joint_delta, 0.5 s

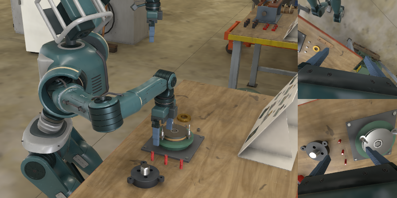R joints 111 57 -102 120 -78 89 -96, 387 -222 104, 0 0 -100, 38 93 0, 110. L joints -1 126 29 109 134 -99 33, 325 328 295, 0 0 -100, 0 100 0, 110. Torso joints 325. Base. Camera 371 -1418 822, -3 90 -44, 100 4 2

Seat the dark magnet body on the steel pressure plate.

R506726507568466563361500
